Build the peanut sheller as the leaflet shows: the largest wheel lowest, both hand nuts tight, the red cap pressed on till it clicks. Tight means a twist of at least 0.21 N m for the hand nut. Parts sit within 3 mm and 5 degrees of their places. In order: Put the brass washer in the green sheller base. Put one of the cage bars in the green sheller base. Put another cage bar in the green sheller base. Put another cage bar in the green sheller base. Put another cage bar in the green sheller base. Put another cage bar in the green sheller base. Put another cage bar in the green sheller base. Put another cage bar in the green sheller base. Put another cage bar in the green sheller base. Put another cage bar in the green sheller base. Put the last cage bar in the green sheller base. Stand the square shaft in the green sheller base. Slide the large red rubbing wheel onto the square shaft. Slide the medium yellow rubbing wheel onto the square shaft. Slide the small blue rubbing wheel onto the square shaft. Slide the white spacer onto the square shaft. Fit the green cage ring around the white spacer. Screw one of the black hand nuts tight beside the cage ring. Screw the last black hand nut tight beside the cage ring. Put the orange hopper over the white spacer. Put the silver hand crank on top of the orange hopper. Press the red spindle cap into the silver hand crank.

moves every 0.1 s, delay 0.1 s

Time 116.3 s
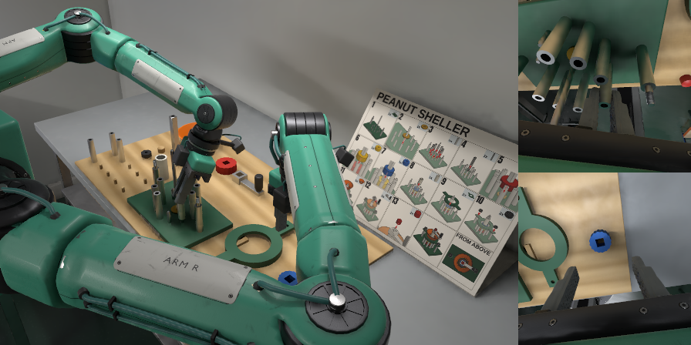C533 R518643416500600500562500421070e517594323 L457656463459590485534500406014e401580515

L498504500
L498503500
hold
hold
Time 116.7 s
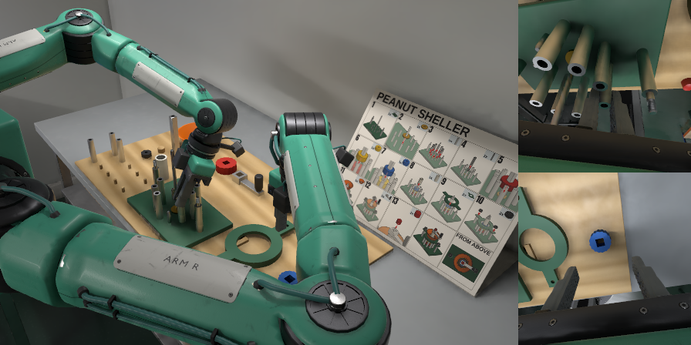C533 R518644416500600500562500421070e517594323 L457658463459590485534500406014e401581515

L498500500
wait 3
L498500500500500500515
L498500500500500500511
hold
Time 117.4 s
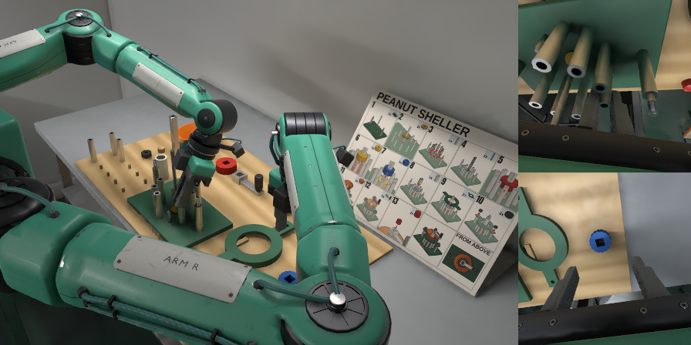C533 R518644416500600500562500421070e517594323 L457658463459590485534500406016e401581515

hold
L499494499
L501485500
L502473501
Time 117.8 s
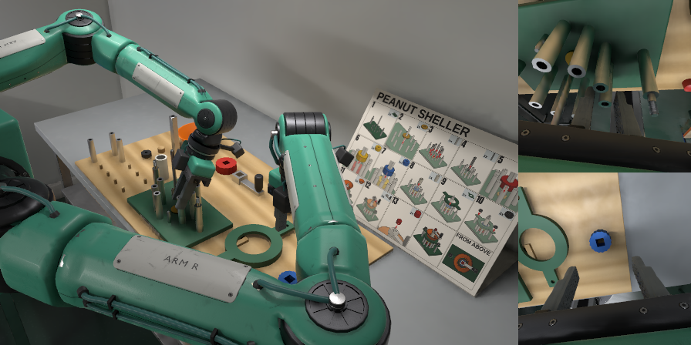C533 R518644416500600500562500421070e517594323 L457658463459590485534500406025e401581515

L502463502e498481497
L501457501
L500453500
L499453500e496477496
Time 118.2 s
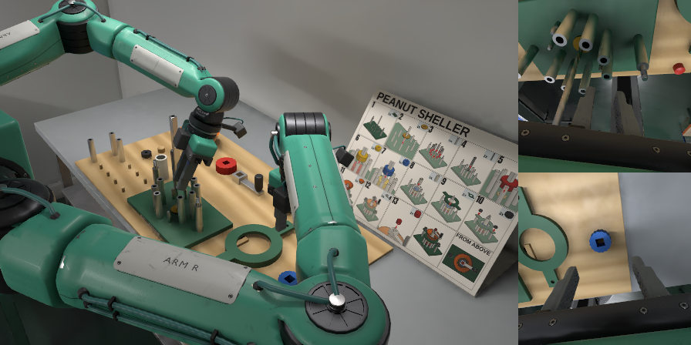C533 R518644416500600500562500421070e517594323 L458644464459590485534500406025e400574515

L498457503
L493468509
L485482517
L479494526500500500504
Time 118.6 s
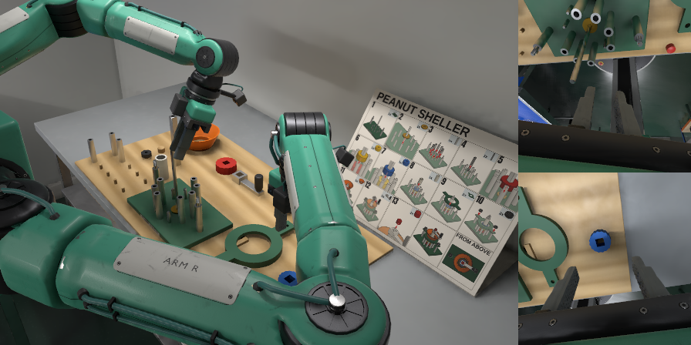C533 R518643416500600500562500421070e517594323 L457626465459590485534500406025e396565515

L475503532e476500519
L474507534
L475507534
L475507534
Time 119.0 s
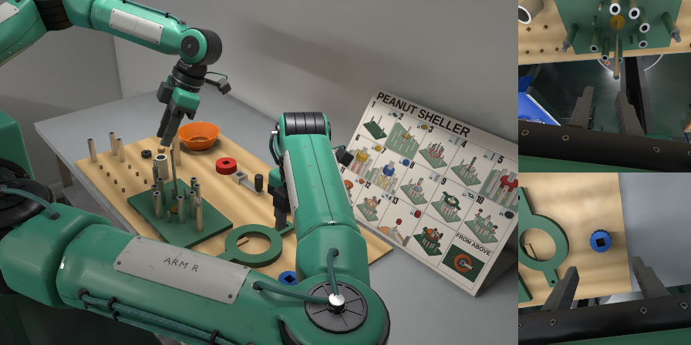C533 R518644416500600500562500421070e517595323 L448626478459590485535500406029e385564523

L473506534e472503517
L472506534
L472506534
L473507534e472505513
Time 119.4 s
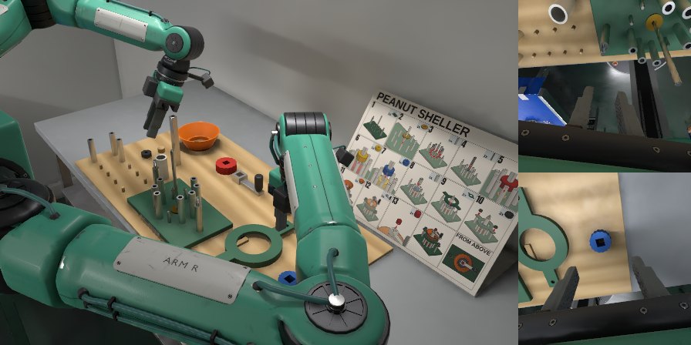C533 R518643416500600500562500421070e517594323 L437629493459590485534500406029e372566531

L474506535
L473506535
L472507536
L472507536500500501505e473505508
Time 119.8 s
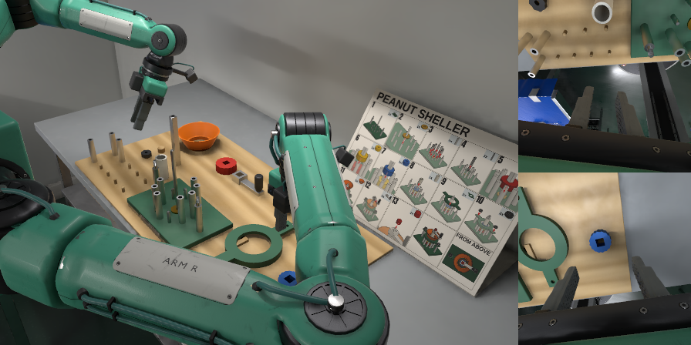C533 R518644416500600500562500421070e517595323 L428632506459590485535500406029e359568537

L472506535
L473505534501500500497
L473504534
L475507531e478504504
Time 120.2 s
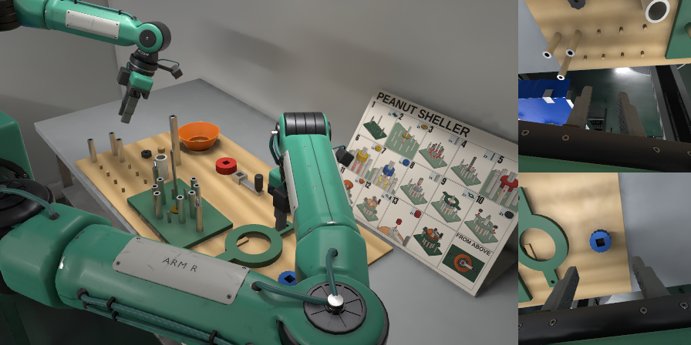C533 R518644416500600500562500421070e517595323 L415635523459590485535500406031e346571541

L479513526
L486522518
L494533509
L498535503
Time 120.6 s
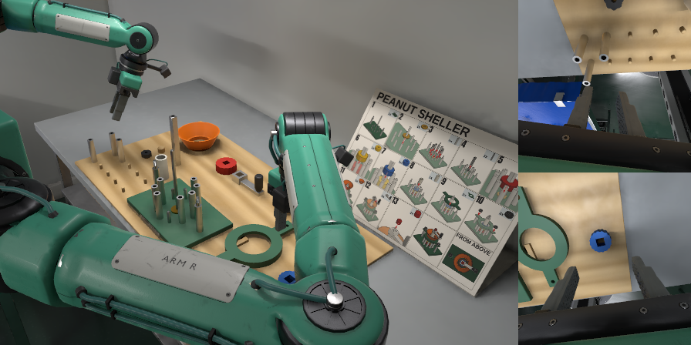C533 R518643416500600500562500421070e517594323 L407641535459590485535500406031e338574543

L499528500
L498519499e505507501
L498512499
L498508500
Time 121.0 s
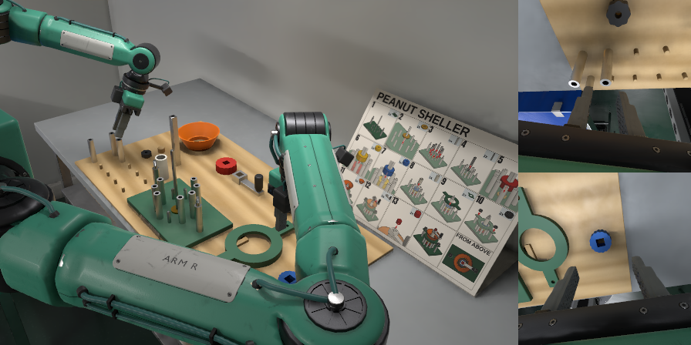C533 R518644416500600500562500421070e517594323 L406653536459590485535500406031e339580544

L498507500
L498507500
L499508500
L499507500500500500497
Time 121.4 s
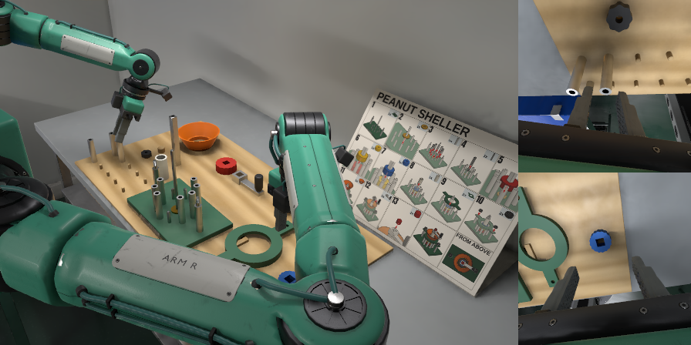C533 R518644416500600500562500421070e517594323 L406658536459590485535500406031e339581544

L499505500
L499504499
L498504499
L498504499
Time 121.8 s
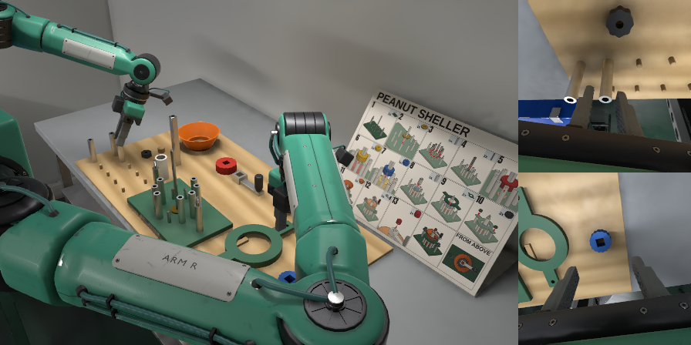C533 R518643416500600500562500421070e517594323 L406660536459590485535500406028e340583544

L499503500
L500502500
hold
hold
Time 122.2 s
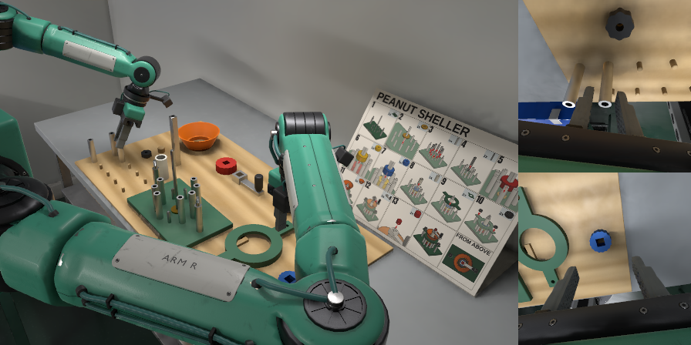C533 R518643416500600500562500421070e517594323 L406662536459590485535500406028e340583544

L499499499500500500496
hold
L499499500500500500496
hold
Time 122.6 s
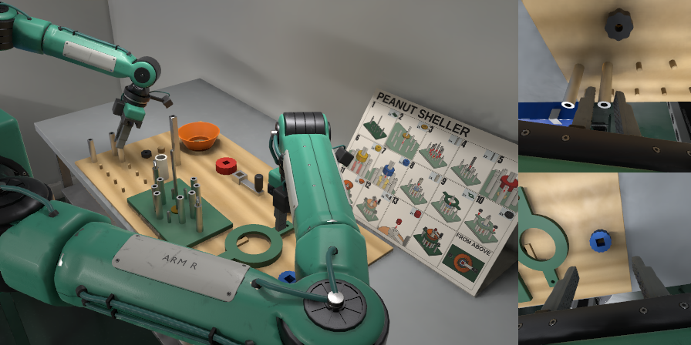C533 R518643416500600500562500421070e517594323 L406662536459590485535500406024e340583544

L499499500500500500496
hold
L499500499500500499496
hold
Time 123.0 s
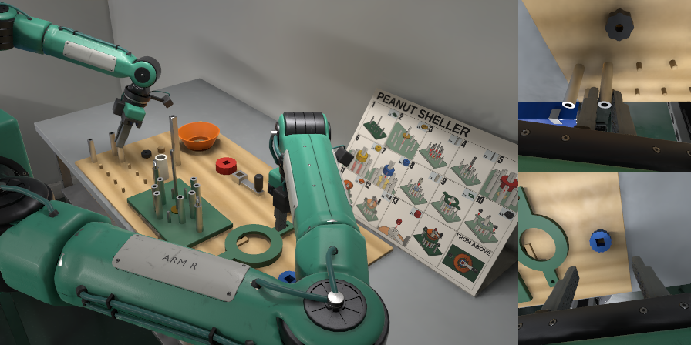C533 R518643416500600500562500421070e517594323 L406662536458590485535500406017e340583544

L498499499500500500496
hold
hold
hold
L499492500
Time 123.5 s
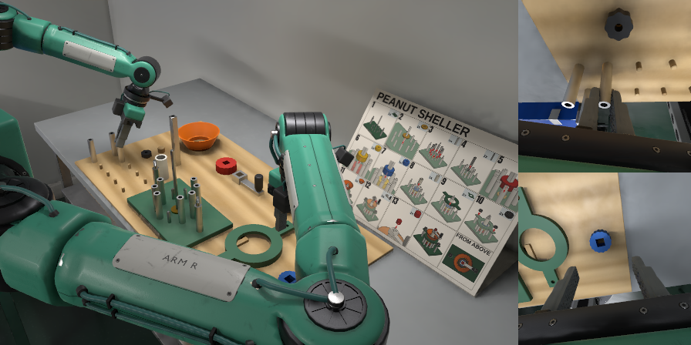C533 R518644416500600500562500421070e517594323 L406662536459590485535500406014e340583544

L499482500
L499471499e499486498
L499463499
L499459499
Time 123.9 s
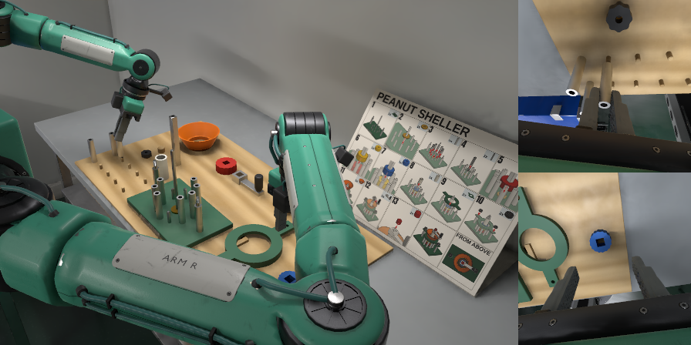C533 R518644416500600500562500421070e517594323 L406655536459590485535500406014e339580544

L499459499
L500461499e500482496
L502465497
L508475489
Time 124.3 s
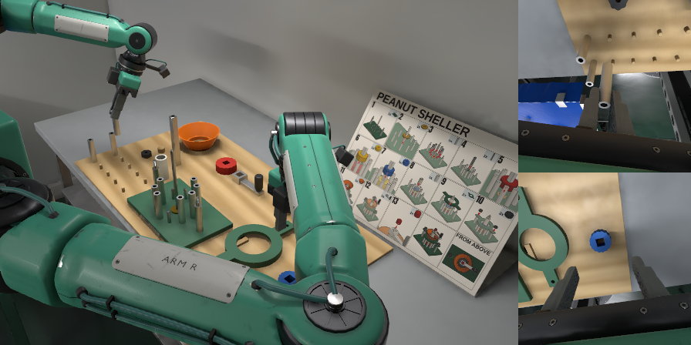C533 R518643416500600500562500421070e517594323 L406640535459590485534500406014e337573542

L515485481
L521493475
L524498472e528496496
L525500470
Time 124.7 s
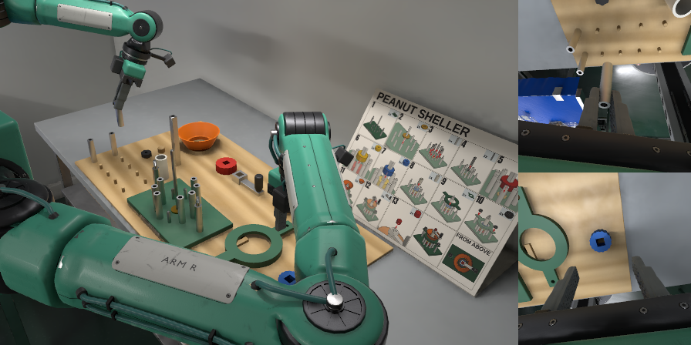C533 R518643416500600500562500421070e517595323 L412631528459590485534500406014e343569541

L525499469
L524500469
L525500470e532498491
L526499470
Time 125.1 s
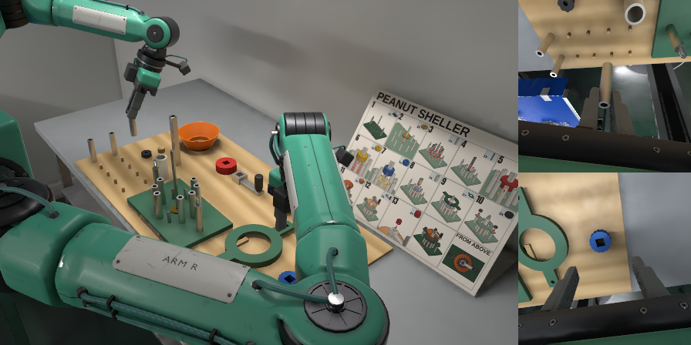C533 R518644416500600500562500421070e517594323 L422631517459590485534501406014e355568538

L526497470
L525498469
L524499470e531499487
L523500470
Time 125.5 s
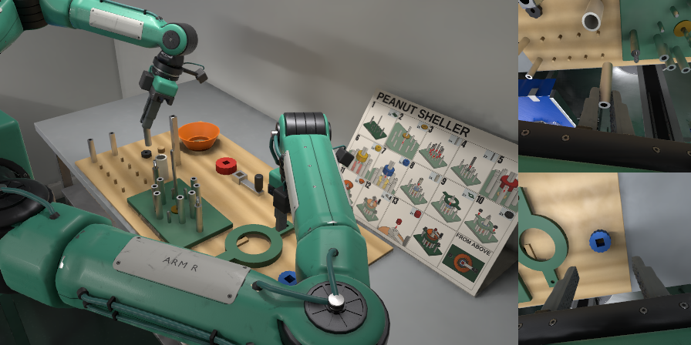C533 R518644416500600500562500421070e517594323 L435631502458590485534501406014e369567534

L523502471
L521506474
L517511478
L510520486e518510492
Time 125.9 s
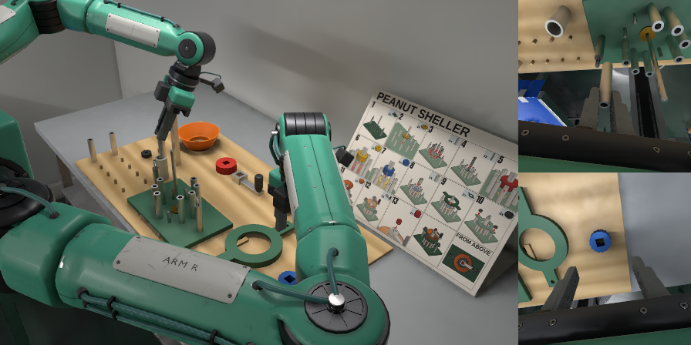C533 R518644416500600500562500421070e517594323 L446632490458590485534500406014e381568528

L505528493
L501527497
L499521498
L499513500
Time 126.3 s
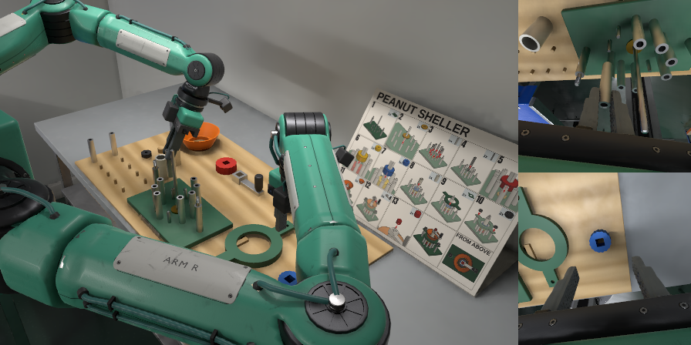C533 R518644416500600500562500421070e517594323 L449642486458590485535500406014e386573526

L499507500
L498504500
L498503500
L499503500
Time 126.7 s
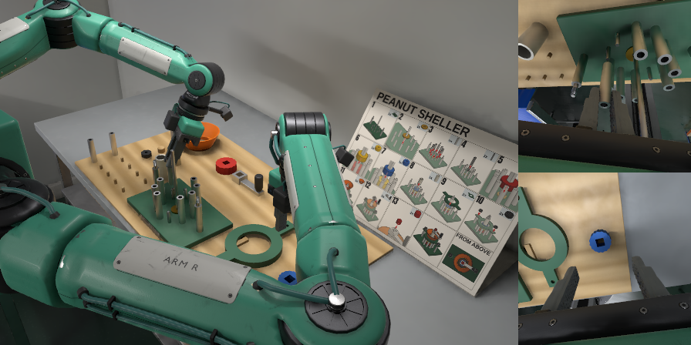C533 R518643416500600500562500421070e517594323 L449647486459590485535500406014e387576526

L499504499
L499504499
L498503500
L498502500
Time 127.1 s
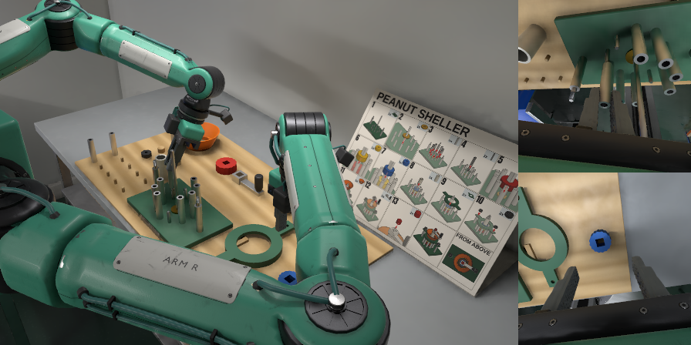C533 R518644416500600500562500421070e517594323 L449649485459590485535500406014e387577526

hold
L499499500
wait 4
L498500500
hold
